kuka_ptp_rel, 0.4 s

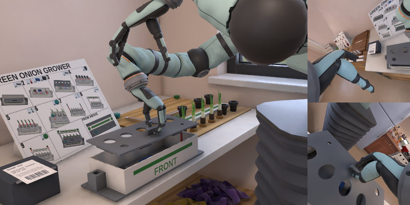R joints 52 23 -37 78 127 -129 -38, 438 -77 123, 7 -7 -99, -72 69 -10, 6, tips 13 30 103, 20 49 105, 5 49 104. L joints 72 48 -43 119 104 -131 119, 458 116 334, 0 0 -100, -100 0 0, 81, tips 13 10 103, 18 -89 104, 3 -90 105. Torso joints 358. Base. Camera 454 818 421, -2 -97 -25, -100 3 -5

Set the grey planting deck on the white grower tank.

R: PTP_REL {A1 -0.15, A2 -0.52, A3 -0.10, A4 -0.44, A5 -0.81, A6 0.10, A7 -0.71}
R: GRIP(0.0)
L: PTP_REL {A1 -0.08, A2 0.01, A3 0.05, A4 -0.02, A5 -0.06, A6 0.04, A7 -0.09}
